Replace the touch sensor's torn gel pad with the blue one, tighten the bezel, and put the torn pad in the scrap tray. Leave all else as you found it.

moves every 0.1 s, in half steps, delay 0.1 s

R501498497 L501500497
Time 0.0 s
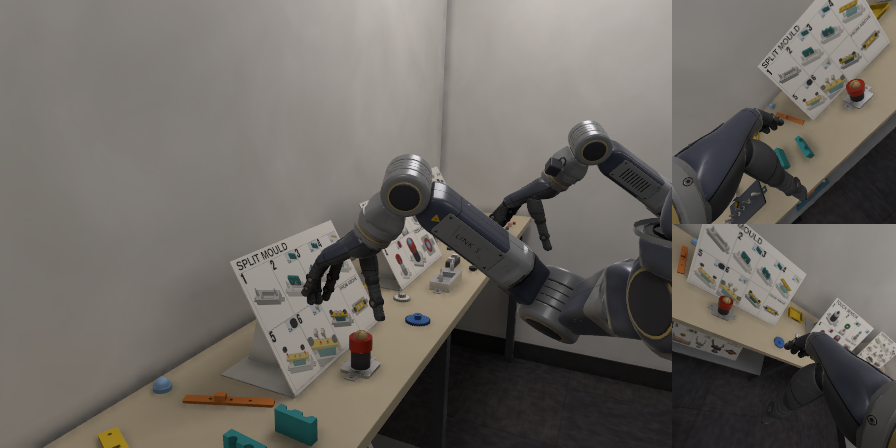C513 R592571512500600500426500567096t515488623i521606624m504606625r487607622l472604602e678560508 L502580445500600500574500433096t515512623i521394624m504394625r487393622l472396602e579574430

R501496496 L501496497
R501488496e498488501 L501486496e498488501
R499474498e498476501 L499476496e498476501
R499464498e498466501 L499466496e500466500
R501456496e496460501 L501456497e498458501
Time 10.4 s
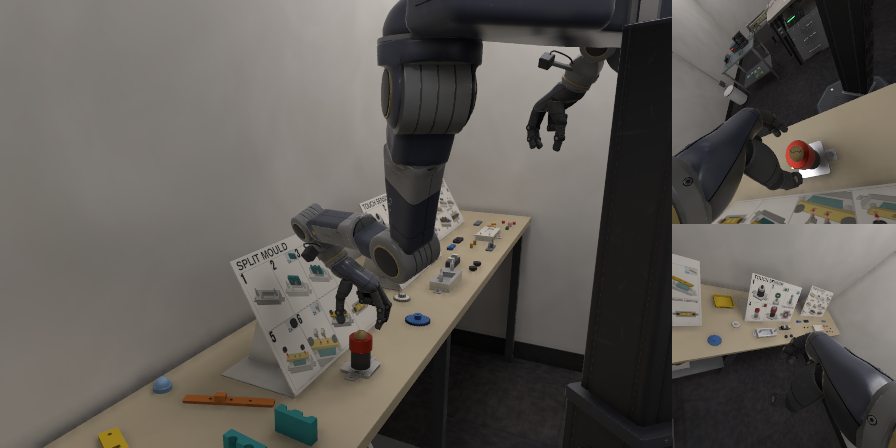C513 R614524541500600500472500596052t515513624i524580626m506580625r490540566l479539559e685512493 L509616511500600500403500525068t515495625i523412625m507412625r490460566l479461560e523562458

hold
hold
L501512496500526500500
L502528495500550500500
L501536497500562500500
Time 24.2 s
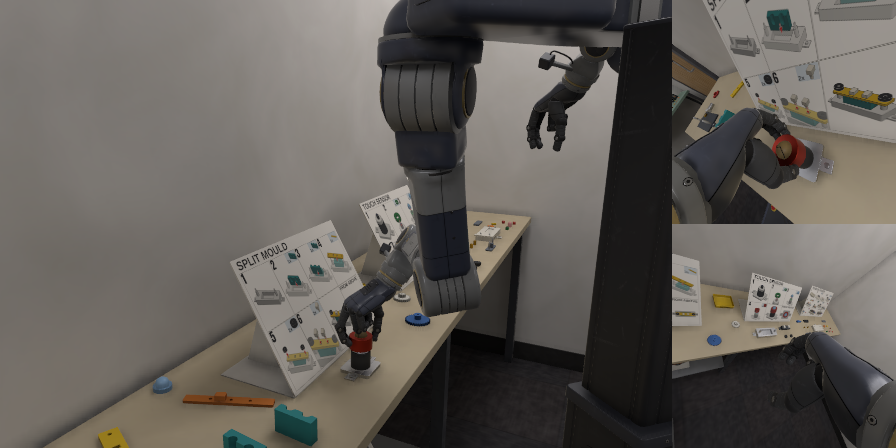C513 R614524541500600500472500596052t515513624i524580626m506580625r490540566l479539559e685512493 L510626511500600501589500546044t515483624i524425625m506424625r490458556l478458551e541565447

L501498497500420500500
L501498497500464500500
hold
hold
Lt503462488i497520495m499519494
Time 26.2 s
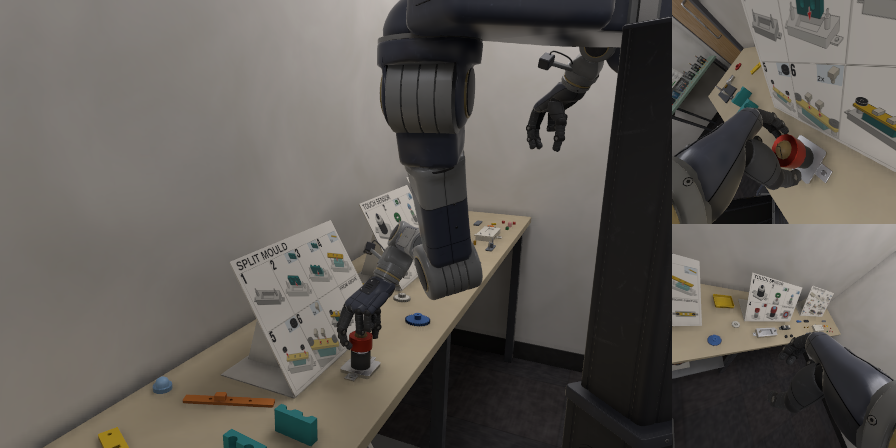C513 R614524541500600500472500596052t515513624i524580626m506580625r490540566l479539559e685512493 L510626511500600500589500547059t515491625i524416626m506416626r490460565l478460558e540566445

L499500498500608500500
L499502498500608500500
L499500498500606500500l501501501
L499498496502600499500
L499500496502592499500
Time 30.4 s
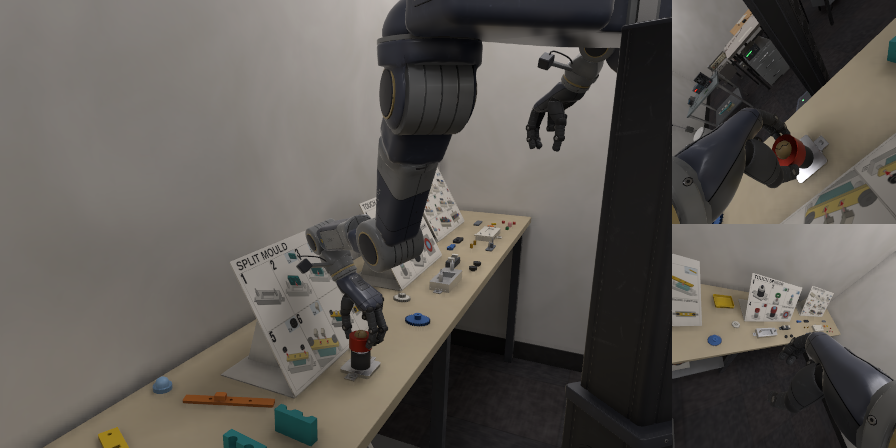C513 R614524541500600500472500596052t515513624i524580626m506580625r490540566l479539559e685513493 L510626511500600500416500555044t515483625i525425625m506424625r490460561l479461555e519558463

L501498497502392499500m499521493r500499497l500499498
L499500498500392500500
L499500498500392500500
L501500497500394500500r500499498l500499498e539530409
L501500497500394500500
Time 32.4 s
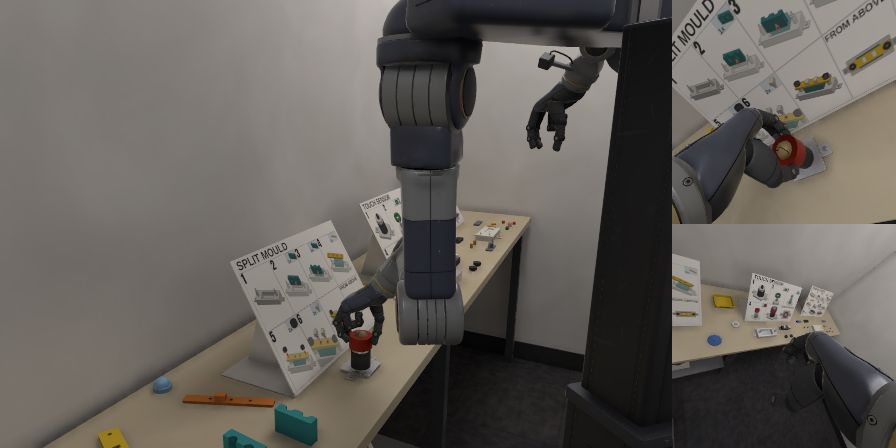C513 R614524541500600500472500596052t515513624i524580626m506580625r490540566l479539559e685512493 L510626511500600501598500482043t515483625i525425626m506424626r490458556l478458551e532572426

L499500496497392499500e562470612
L499500496497392499500
L501500496500392500500
L501500496500396500500
L501498497500434500500
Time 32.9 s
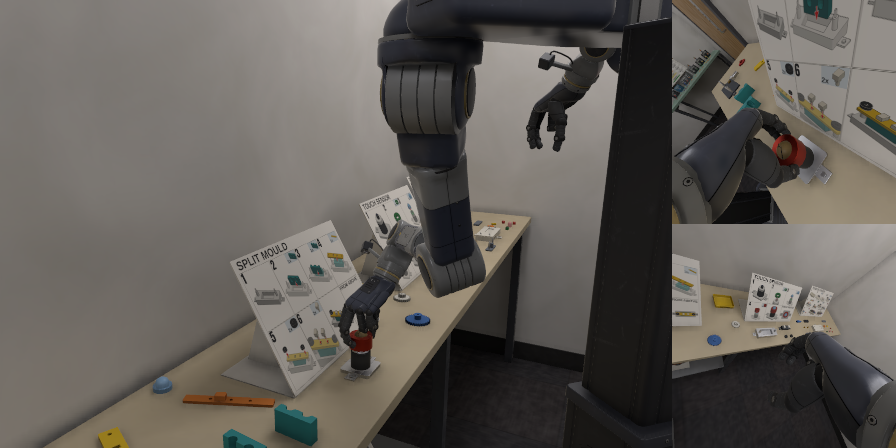C513 R614524541500600500472500596052t515513624i524580626m506580625r490540566l479539559e685512493 L510626511500600501574500567043t516483625i525425626m506424626r490458556l478458551e542564449

L499498498500476500500
hold
hold
Lt502467491i497518496m500517495r500499500
Lt500487498i499507499m500507499
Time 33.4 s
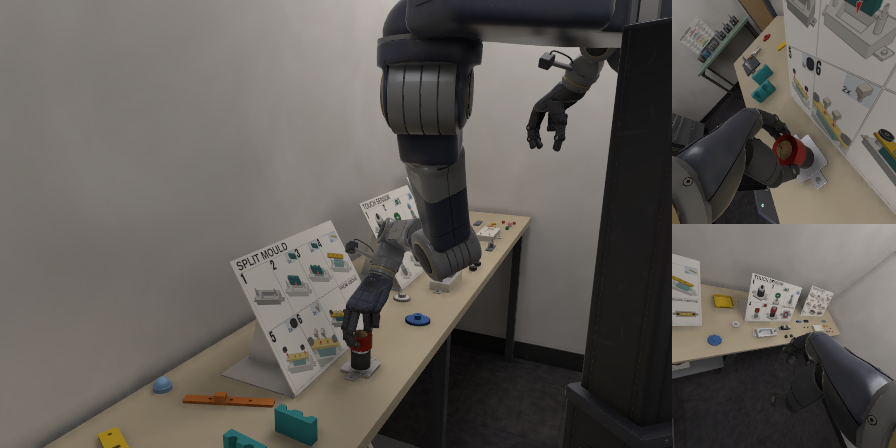C513 R614524541500600500472500596052t515513624i524580626m506580625r490540566l479539559e685512492 L510626511500600500559500581044t516483625i525424626m506424626r490457556l478458551e542560458

Lt500501500i500499500m500499500r500501500
Lt500502500i500498500m500498500r500501500
L501500497t500503500i500497500m500497500
Lt500503500i500497500m500497500
Lt500508499i499492499m500492499r500502502l500500503
Lt499505499i499494499m500495499r500501506l500501503
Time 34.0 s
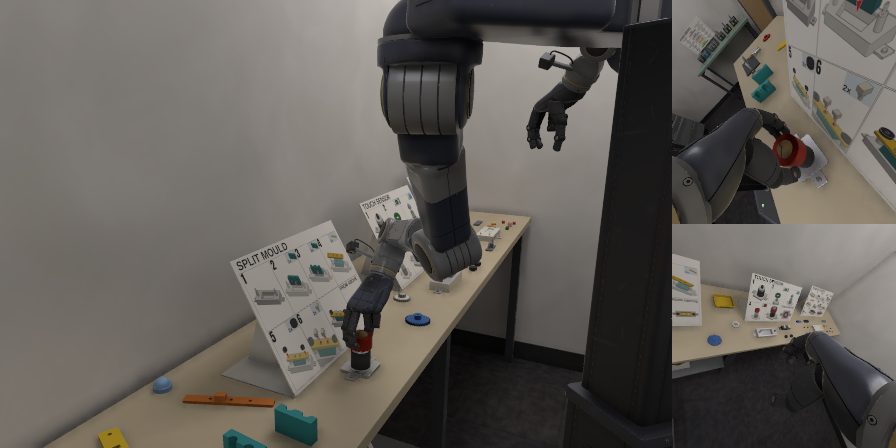C513 R614524541500600500472500596052t515513624i524580626m506580625r490540566l479539559e685513493 L510626511500600500559500580053t516488625i525420626m506420626r490458556l478458551e542560458

Lt499502500i499497500m500498500r500501505l501502506
Lm500501500l501501503
L497498497500504500500i500501500r500500502l501502503
L497500497500540500500t500499500r500500502l501501503
L499500496500582500500i500501500r500500502
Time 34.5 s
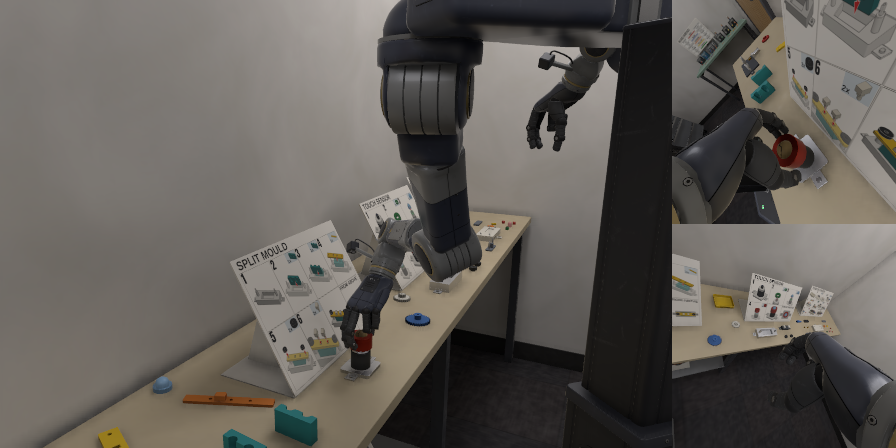C513 R614524541500600500472500596052t515513624i524580626m506580625r490540566l479539559e685512493 L510626511500600500563500577060t515491624i524416625m506416625r490460562l479461557e542560457

L499500496500604500500r500500502l500500502
L499498496500608500500r500500502
L499498496500608500500r500500502l500500501
L499500498500608500500
L499502498500608500500
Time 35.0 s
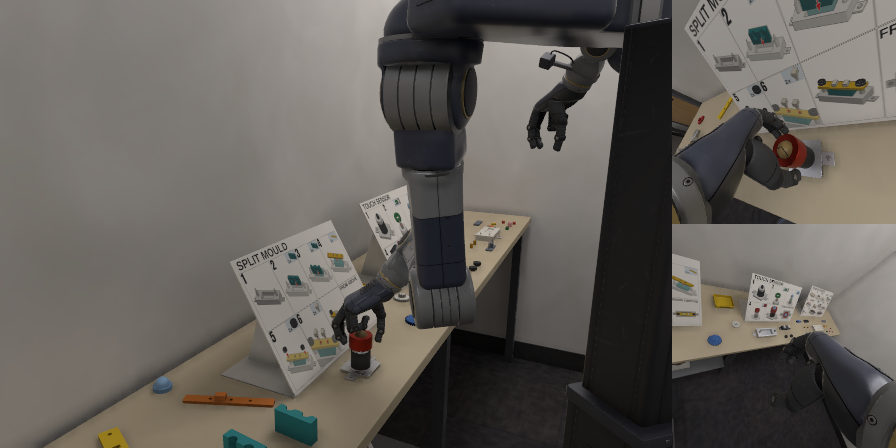C513 R614524540500600500472500596052t515513624i524580626m506580625r490540566l479539559e685512493 L510626510500600500600500491059t515490624i524416626m506416625r490460566l479461559e535571431

L499500498500606500500
L499498498502598499500
L499500498501590497500
L497500497499584498500
L495500498502576499500
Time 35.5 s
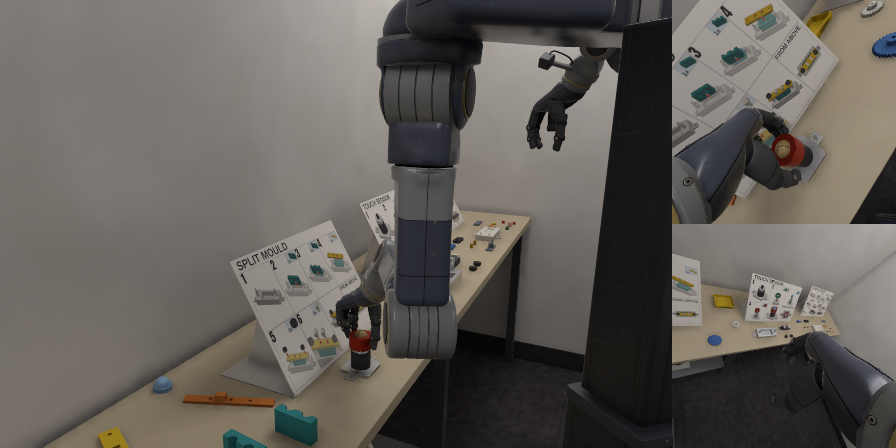C513 R614524540500600500472500596052t515513624i524580626m506580625r490540566l479539559e685513493 L510626510500600499545499411059t515490624i524416626m506416625r490460566l479461560e523572408

L496500499502570499500e495498493
L496500499500568500500
L497500499500568500500
L497500497502568499500
L499500498499572498500
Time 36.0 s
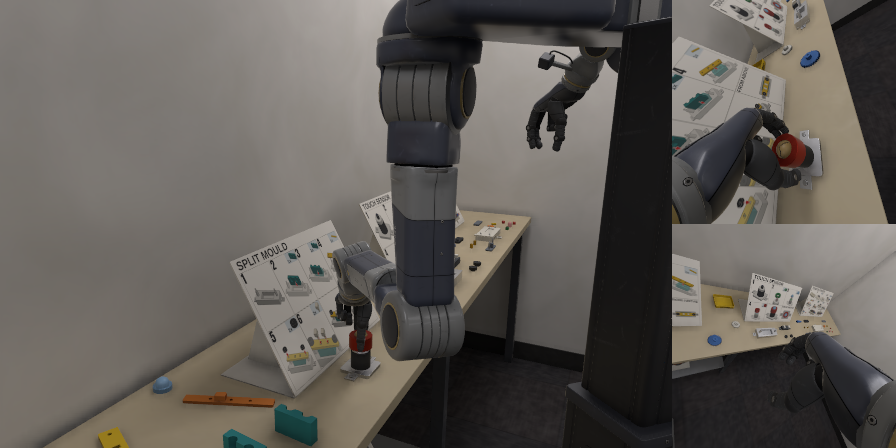C513 R614524541500600500472500596052t515513624i524580626m506580625r490540566l479539559e685512493 L510626510499600499488499401059t515490624i524416626m506416625r490460566l479461560e524572410

L499500498500580500500
L502498499500588500500
L502500499500598500500
L499498498500606500500
L497498497500608500500
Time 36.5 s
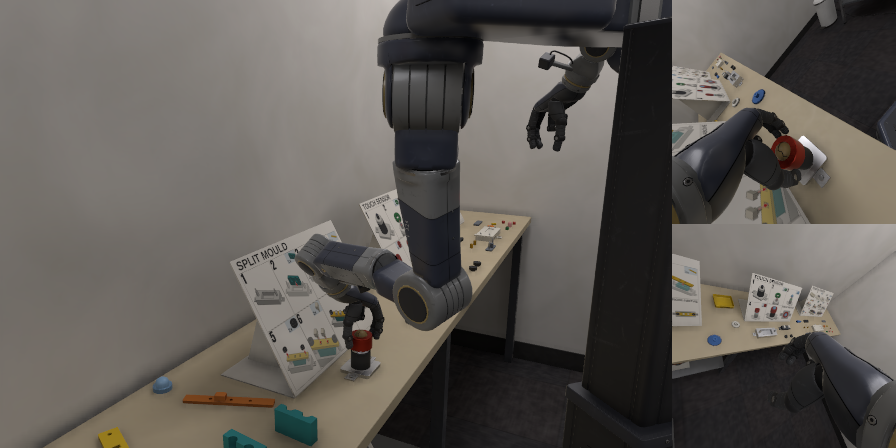C513 R614524541500600500472500596052t515513624i524580626m506580625r490540566l479539559e685512493 L510626511500600500420500441059t515490624i524416626m506416625r490460566l479461560e532571434

L495498498498608501500
L497498497499608503500
L496498495499610503500
L496498495498610501500
L497498497500604500500
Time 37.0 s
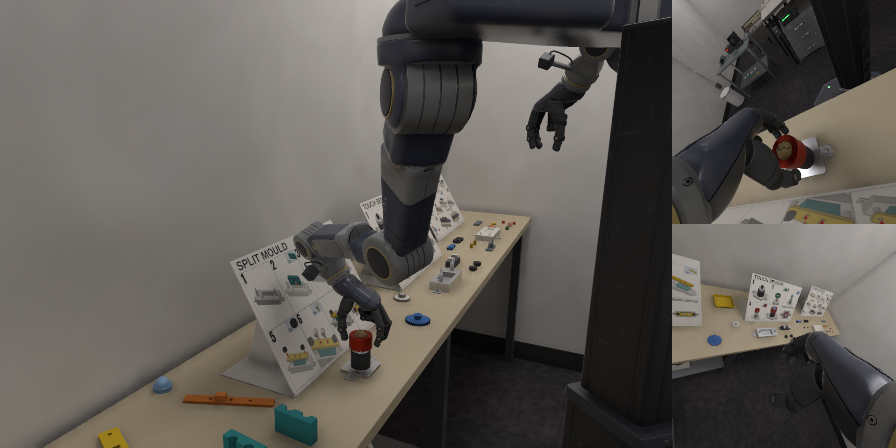C513 R614524541500600500472500596052t515513624i524580626m506580625r490540566l479539559e685512492 L510626511500600500412500547059t515490624i524416626m506416625r490460566l479461560e520559461

L499498496500570500500
L501500497500528500500
hold
L499498496
hold
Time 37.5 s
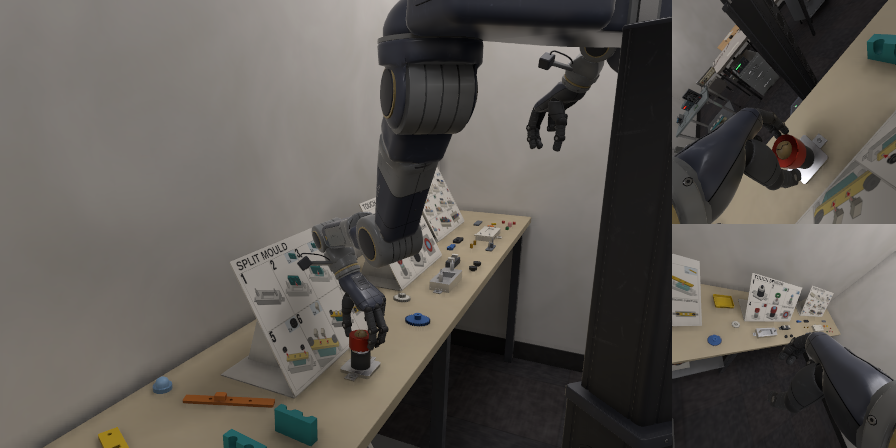C513 R614524541500600500472500596052t515513624i524580626m506580625r490540566l479539559e685512492 L510626510500600500431500573059t515490624i524416626m506416625r490460566l479461560e519557464

Lt500497500i500502500m500503500
Lt500495500i500505500m500505500
Lt500495500m500505500
Lt500495500i500505500m500505500
Lt500496500i500505500m500505500
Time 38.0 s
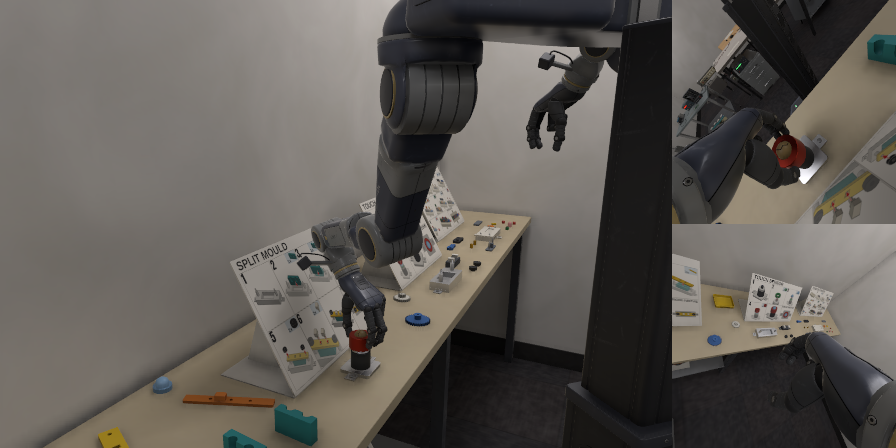C513 R614524541500600500472500596052t515513624i524580626m506580625r490540566l479539559e685512492 L510626511500600500431500572049t515486624i524422626m506422625r490460566l479461560e519557464

Lt500501500i500505500m500505500
Lt500496500i499502500m500502500
Lt501480496i499509498m500508497r500500498l500499498
Lt503465491i498515497m499515495r500500497l501500497
Lt503460487i498519495m499518493l501500497
L499498498500498500500t503461488r500500497l501500497
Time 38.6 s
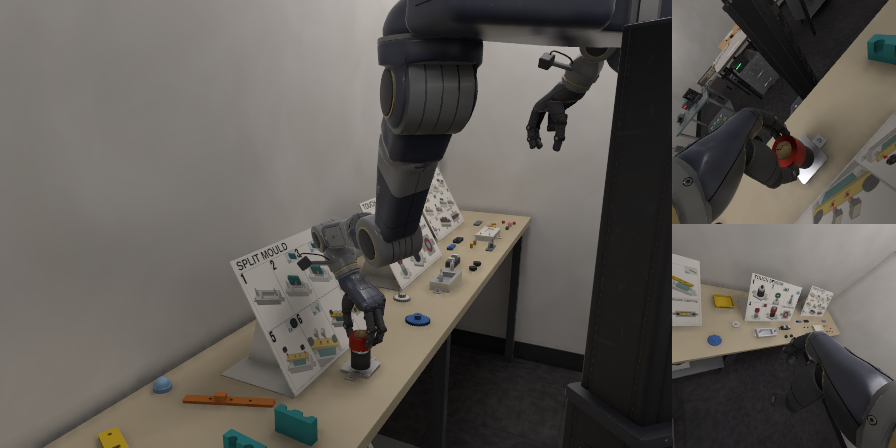C513 R614524541500600500472500596052t515513624i524580626m506580625r490540566l479539559e685512492 L510626510500600500431500572044t515484624i524424625m506424625r490460564l479461557e519557464

L501498497500464500500t503460487i498521495m500521493r500500497
L501498497500420500500l500500498e518522472
L501498497500398500500r500500497l500500498
L501498497500392500500
L501500497500392500500m499520494r500499497l500499498
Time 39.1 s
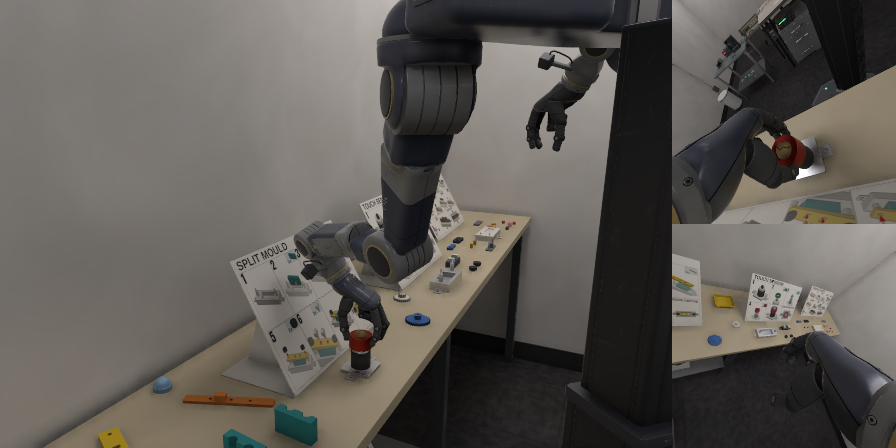C513 R614524541500600500472500596052t515513624i524580626m506580625r490540566l479539559e685513493 L510626510500600500402500521044t515484624i524425625m507424625r490460560l479461554e522561459

L499500498502392499500
L501500497502392499500
L501500497500394500500t505460486r500499499l500499499
L499500496500400500500
L499500496500408500500
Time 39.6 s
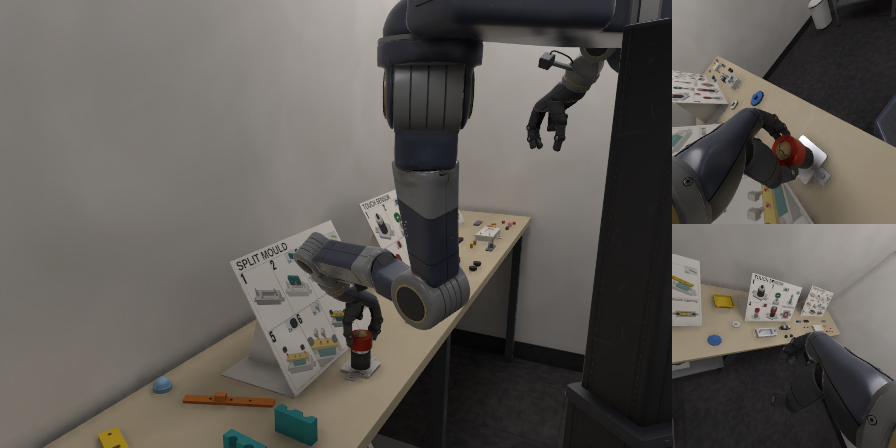C513 R614524541500600500472500596052t515513624i524580626m506580625r490540566l479539559e685512493 L510626510500600500430499429044t514483624i524425625m506424625r490459557l478459552e532571435

L499500496500414500500t506460487m500521493r499499499l500499499
L499500496500422500500
L499500496500428500500
L501500496500432500500
L501500496501432502500
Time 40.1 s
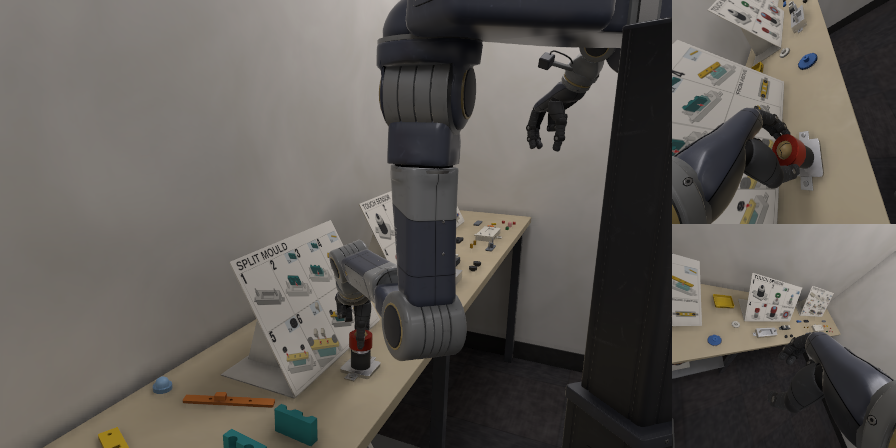C513 R614524541500600500472500596052t515513624i524580626m506580625r490540566l479539559e685513493 L510625511501600500504500400044t516483624i525424625m507424625r490458556l478458551e523572408

L502500495501430502500
L502500495500428500500
L501500496498422501500
L501500496498414501500
L501500497498404501500
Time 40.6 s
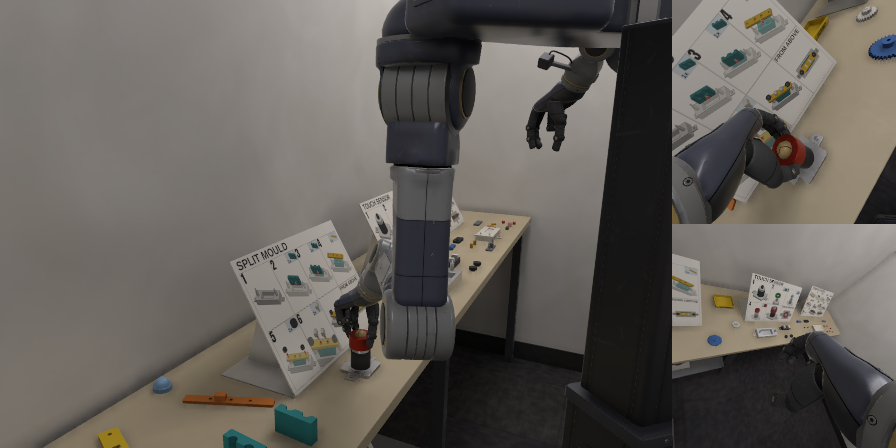C513 R613524541500600500472500596052t515513624i524580626m506580625r490540566l479539559e685513493 L510625511501600501569500427044t516483624i525424626m507424625r490458556l478458551e524572411

L501500497498396501500
L501500496498392501500e562492595
L501500497496392501500
L501500497496392501500
L501500496498392501500
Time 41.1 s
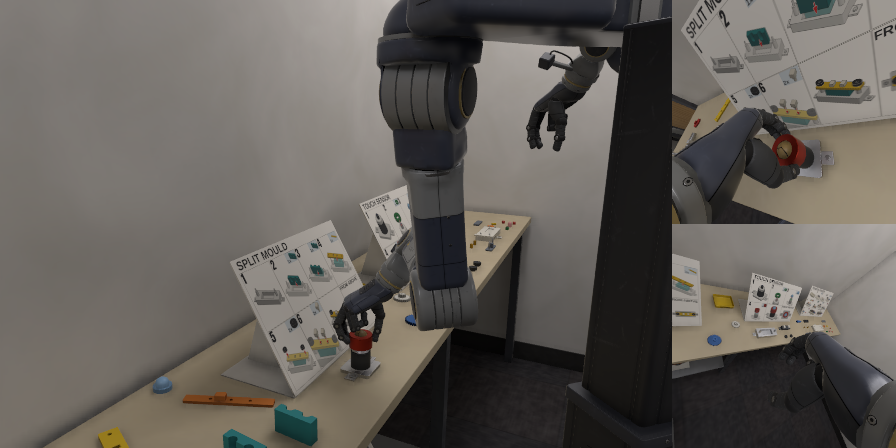C513 R614524541500600500472500596052t515513624i524580626m506580625r490540566l479539559e685512493 L510625511500600501600500508044t516483624i525424625m507424625r490458556l478458551e535571430

L501500496497392499500
L499500496497392499500
L499496498498424501500
L499494498500468500500
L499492496
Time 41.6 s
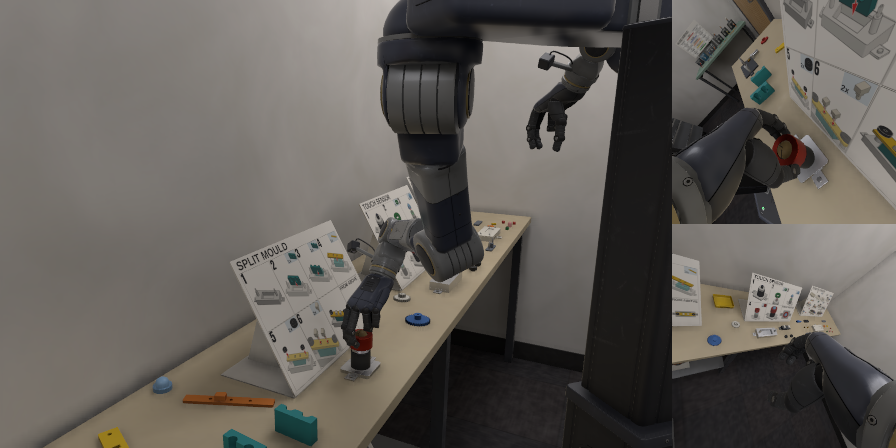C513 R614524541500600500472500596052t515513624i524580626m506580625r490540566l479539559e685512493 L510625511500600500559500581044t517483624i525424625m507424625r490458556l478458551e543559457

L499488496
Lt502460487m499520493r500499500
L499496498
hold
hold
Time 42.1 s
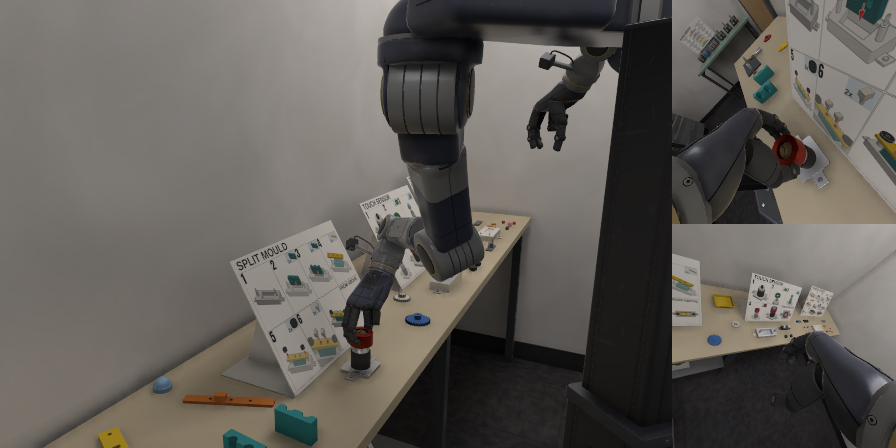C513 R614524541500600500472500596052t515513624i524580626m506580625r490540566l479539559e685512492 L510624510500600500559500581044t516483624i524424625m506424625r490457556l478458551e543560457

L497496499
L497494499500502500500
L497490499500506500500
L499486496500514500500
L499482496500522500500
